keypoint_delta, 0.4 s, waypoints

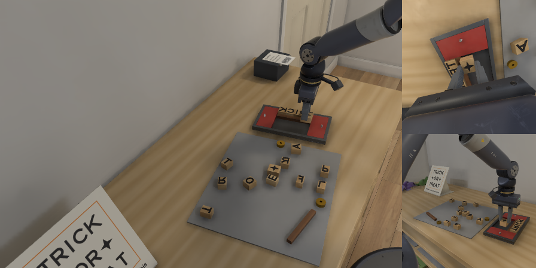R 297 691 923, 0 100 0, -41 -1 -91, 29. Camera 1553, -5 63 77, 100 7 0

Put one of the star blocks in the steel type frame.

R500502500497500492504500508
